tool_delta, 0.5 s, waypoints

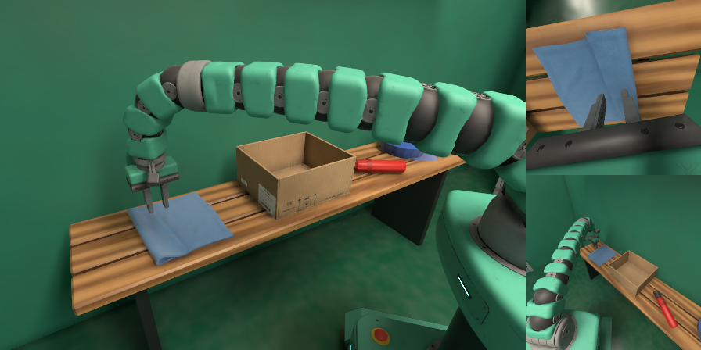R -263 438 630, -5 100 7, -82 0 -58, 28. Camera 542, 1 48 88, 100 -1 0

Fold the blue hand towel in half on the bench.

R488486584499499493500
